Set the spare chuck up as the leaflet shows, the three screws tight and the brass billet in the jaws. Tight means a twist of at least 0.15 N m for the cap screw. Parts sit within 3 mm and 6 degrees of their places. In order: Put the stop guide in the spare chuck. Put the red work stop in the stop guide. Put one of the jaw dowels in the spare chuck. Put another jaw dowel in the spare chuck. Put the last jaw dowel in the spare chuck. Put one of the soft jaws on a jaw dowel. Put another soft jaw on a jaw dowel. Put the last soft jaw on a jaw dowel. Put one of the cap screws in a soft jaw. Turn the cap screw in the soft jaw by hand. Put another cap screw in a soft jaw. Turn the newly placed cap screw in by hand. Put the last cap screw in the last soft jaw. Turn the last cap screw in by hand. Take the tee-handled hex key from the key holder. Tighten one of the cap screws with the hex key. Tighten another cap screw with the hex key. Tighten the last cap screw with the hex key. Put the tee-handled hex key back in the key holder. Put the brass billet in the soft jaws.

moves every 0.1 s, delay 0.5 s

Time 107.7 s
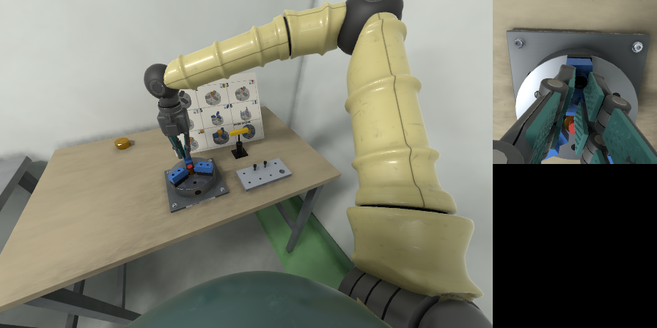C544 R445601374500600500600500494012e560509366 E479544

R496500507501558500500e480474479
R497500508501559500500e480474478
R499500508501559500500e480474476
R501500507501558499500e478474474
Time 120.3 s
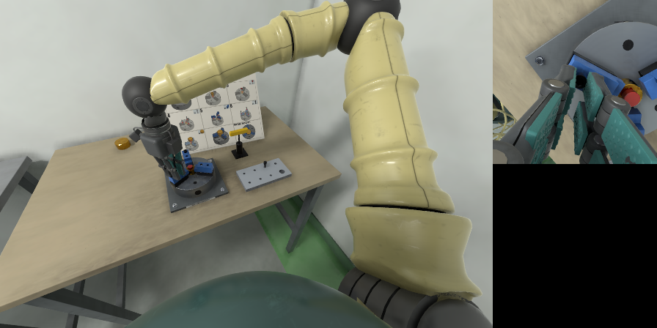C544 R445600347499600500553500585011e560510367 E479544

R493502501500557500500e482471477
R493502502500557500500e481471475
R494502503500557500500e480471473
R494502505500559500500e478471470
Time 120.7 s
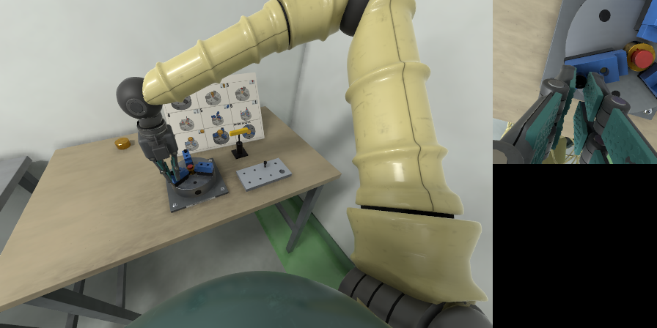C544 R443599345500600500597500522011e554499360 E479544

R495502506501560499500e477471468
R497502507501560499500
R498502508501560500500
R500502508501560500500
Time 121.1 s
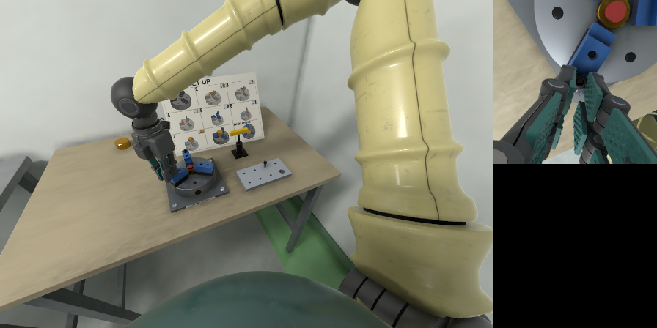C544 R440600346500600499581500441011e547487349 E479544

R501502507501559499500e472476460
R503502507501560499500e471479459
R505502506501560499500e469480457
R506502505501559499500e468482455
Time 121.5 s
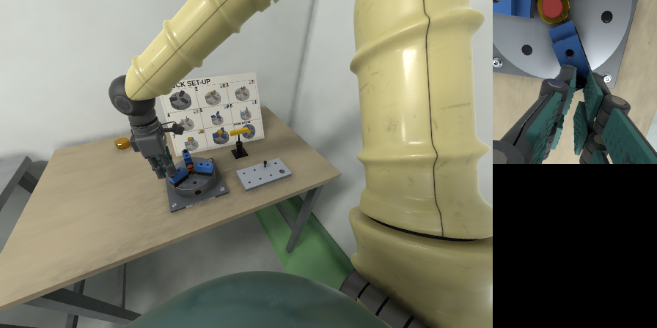C544 R438600349500600499504499400011e537475335 E479544

R507502504501559499500e466485454
R507502502501559499500e465488453
R508502500501560498500e463491452
R507502498501560498500e462495451
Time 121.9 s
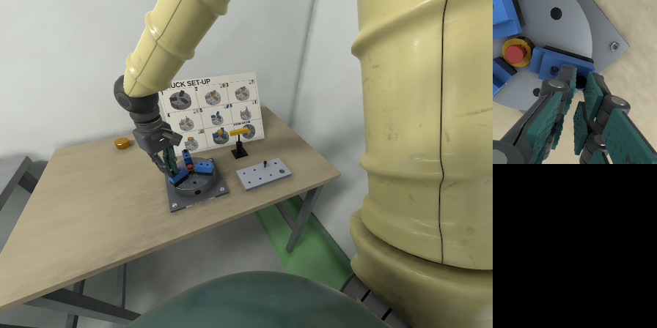C544 R440600352499600499424499435011e526466319 E479544

R506502497501556498500e468497459
R505502497501548498500e485499480
R503502497501536499514e500499498
R501502499500518500510
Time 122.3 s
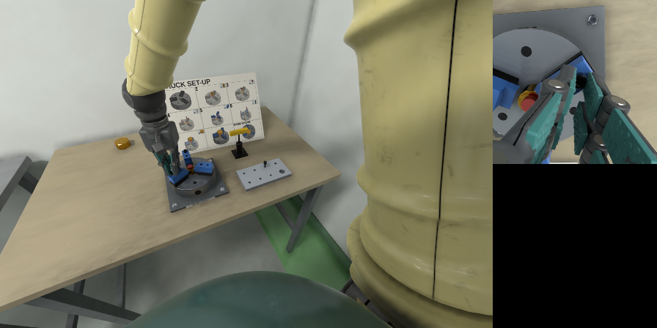C544 R443600353499600499402499518011e513460300 E479544

R500502500
hold
R499499500500491499500
R498499503500468500500
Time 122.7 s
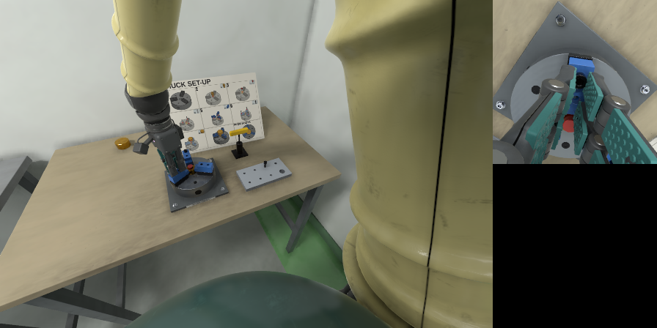C544 R445600352500600500438500578011e507459291 E479544

R495500504500449500500e531505541
R494501504500442500500
R493500502500440500500
R492499499500441500500
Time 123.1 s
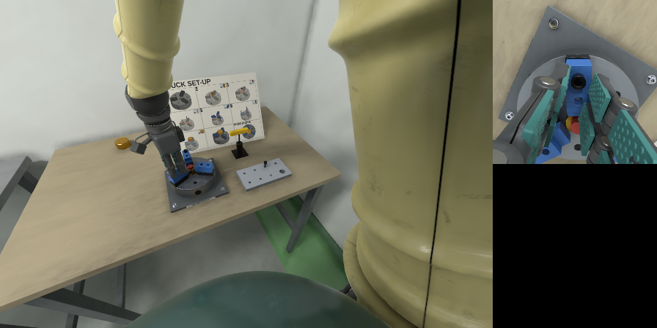C544 R445600352500600500437500578021e508459292 E479544

R492500498500441500500e529517545
R493501497499441500500e529521546
R494500496499441500500e526523543
R495500494500441500500e524524540
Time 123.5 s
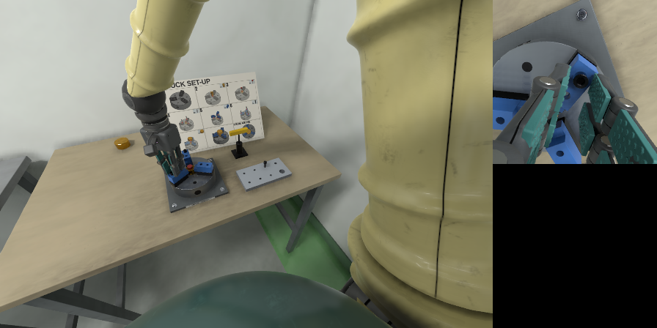C544 R442600353500600500400500506021e521462310 E479544

R496500493500441500500e523525538
R498500492500440500500e522527537
R500500493499441500500e521528534
R501500492499441500500e520529532
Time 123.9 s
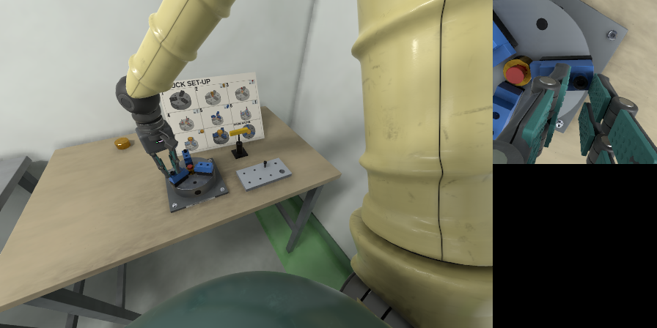C544 R439600351500600500433500426021e533471329 E479544

R503500493500442500500e518530530
R505500494500442500500e517529527
R506501495499443500500e516528524
R506501496499444500500e515529523
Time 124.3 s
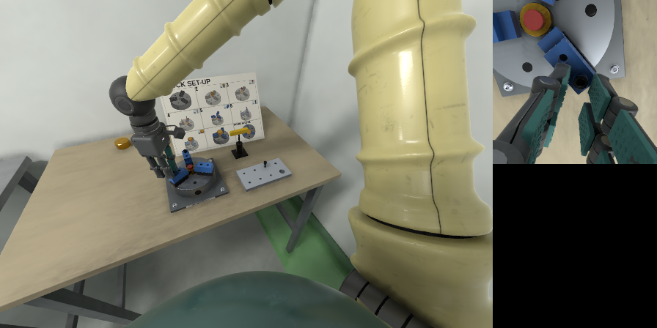C544 R438600348500600500517500401021e543483344 E479544

R506500498500445500500e515529521
R506500499500445500500e514527519
R507500500500445500500e512526517
R506500502500447500500e512526516
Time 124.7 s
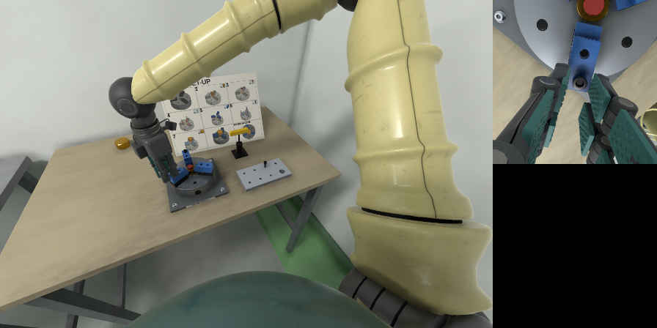C544 R440600346500600500587500450021e550495356 E479544

R505500503500448500500e510525514
R504500504500452500500e508523512
R503500504500457499479e506520511
R502501503500471499500
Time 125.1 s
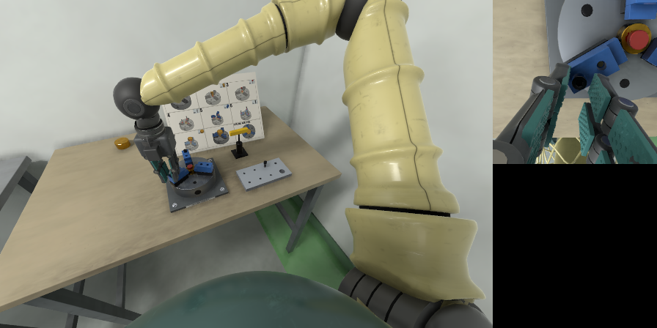C544 R443600346500600500595500531021e557507365 E479544

R500501501500488500500
hold
R500501500500500500500
hold
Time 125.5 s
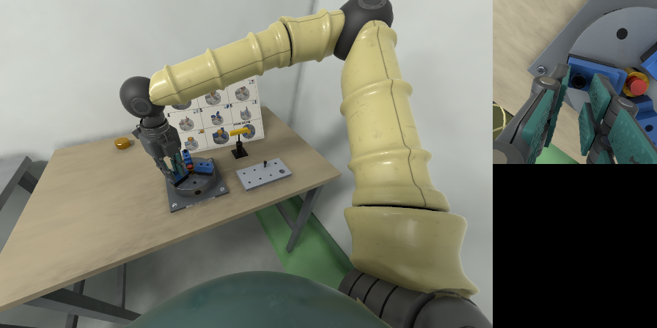C544 R445600347500600500551500586018e560517370 E479544

hold
R499501498500522499500
R497501496500544500500e493480490
R496501495500553500500e492477488
R495501496500555500500e490476486
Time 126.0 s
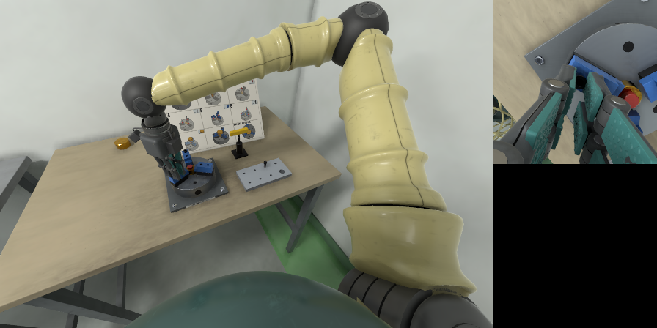C544 R445600348500600500540500591011e561518371 E479544

R494501498500554500500e488475484
R493501499500555500500e487474483
R493501500500555500500e485473482
R493501502500556500500e485472480
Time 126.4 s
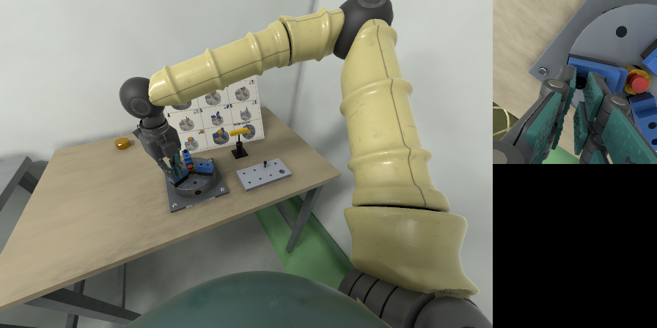C544 R444600346500600500580500559011e559512368 E479544

R493501503500557500500e484472478
R494501504500558500500e483471476
R495501506501559500500e482470473
R496501506501560500500e481470471
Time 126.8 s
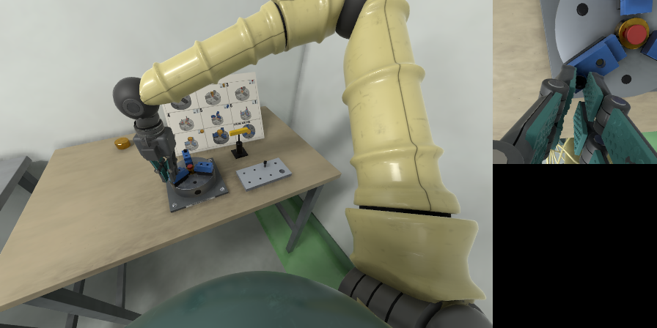C544 R441600345500600500598500482011e553500361 E479544

R498501507501559499500e481470468
R499501507501559499500e479470465
R501501507501559500500e478471463
R502501507501559500500e477472461
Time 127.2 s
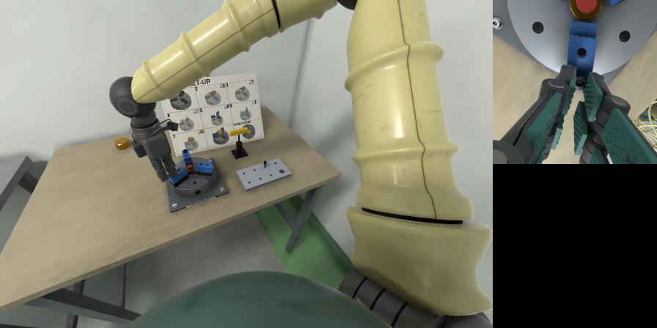C544 R439600347500600499549499413011e546488351 E479544

R504501506501560499500e475474459
R505501505501559499500e473475457
R506501504501559499500e471477455
R507501502501559499500e469480454
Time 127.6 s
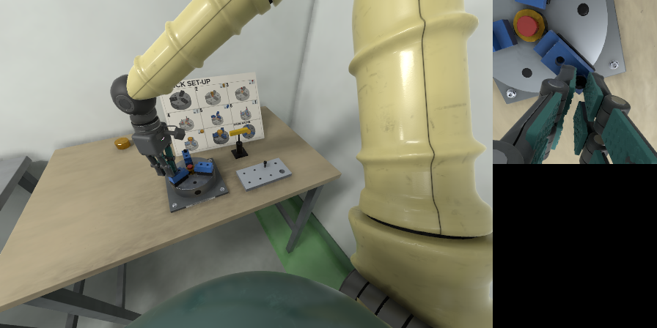C544 R439600350500600499462499407011e538476337 E479544

R507501501501559498500e467483452
R507501499501559498500e465486451
R507501498501557498500e465490452
R505501497501549499500e469493458
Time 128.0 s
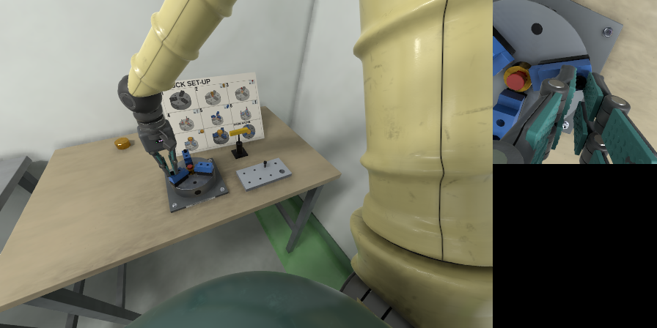C544 R441600353499600499404499472011e528466320 E479544

R504501498501537499515e475496468
R502501499501519499510e484499482
hold
R500500500500500499500
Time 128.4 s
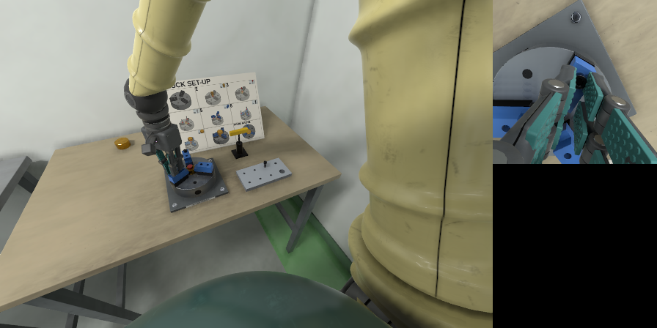C544 R444600352499600499418500557011e515460301 E479544

R500499500500493499500
R497500502500470500500
R495500504500449500500e530505540
R494500504500442500500e533509547
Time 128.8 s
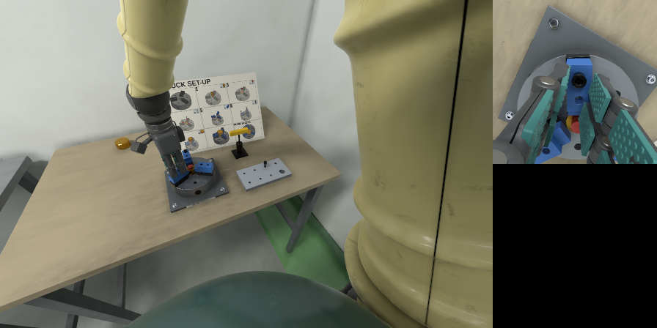C544 R445600351500600500442500581021e509459292 E479544

R493500502500441500500e532512546
R492500500500441500500e530516545
R492501498500441500500e528518544
R493500497500441500500e526521544
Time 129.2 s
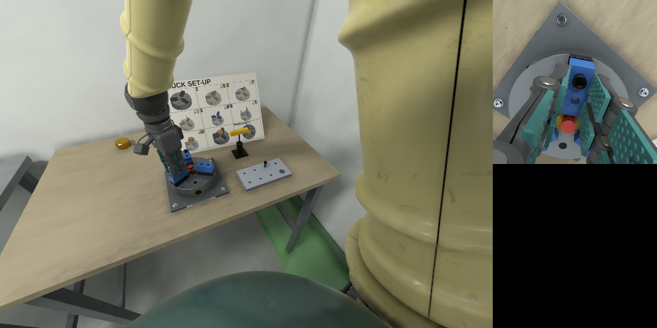C544 R444600352500600500414500550021e515460301 E479544

R494500496499441500500
R495500494499441500500
R496501493500441500500
R498501492500441500500e521528536
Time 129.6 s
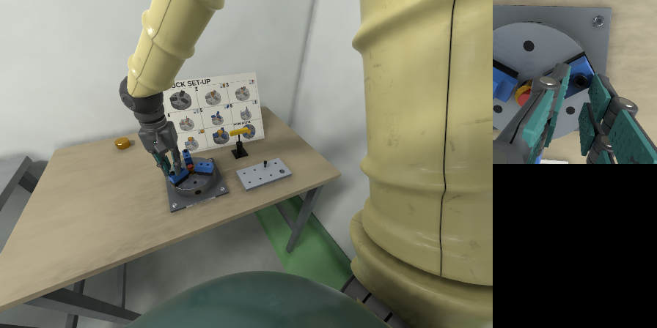C544 R441600353500600500407500464021e528466321 E479544

R500500492500441500500e521531536
R502500493499441500500e520530532
R503500493499441500500e518529529
R504500493500442500500e517529527
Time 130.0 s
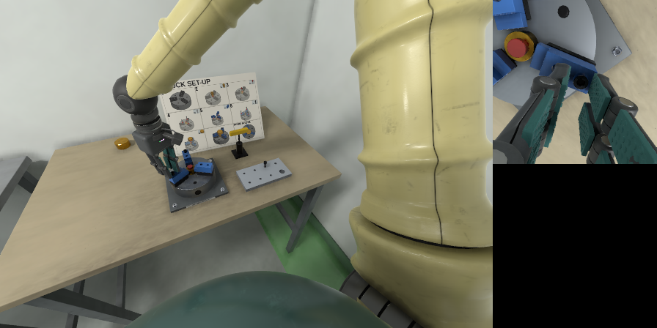C544 R439600350500600500470500405021e538477337 E479544

R505500495500443500500e516529525
R506501496499444500500e515528522
R506501497499444500500e514528520
R506501499500444500500e513528519
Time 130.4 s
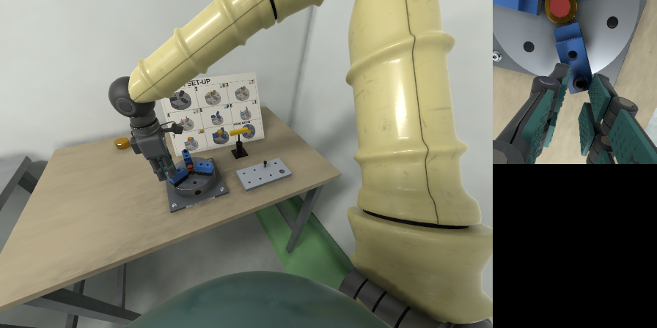C544 R439600347500600500556500417021e547489352 E479544

R507500501500446500500e512527517
R507500502500447500500e512525515
R505500503500448500500e510524514
R504500504500451500500e508523512
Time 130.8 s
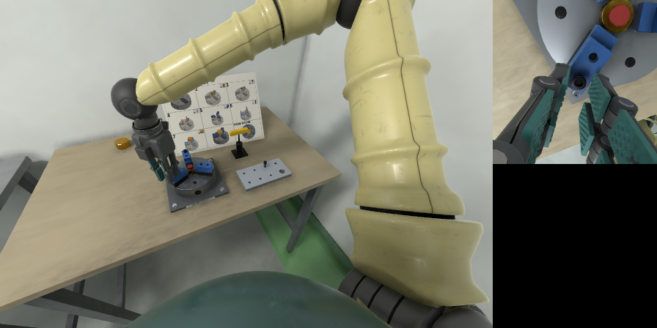C544 R442600345500600500599500488021e554502361 E479544

R503501504500457499500e506519510
R502500503500469499479e503514507
R500500501500485500500
hold
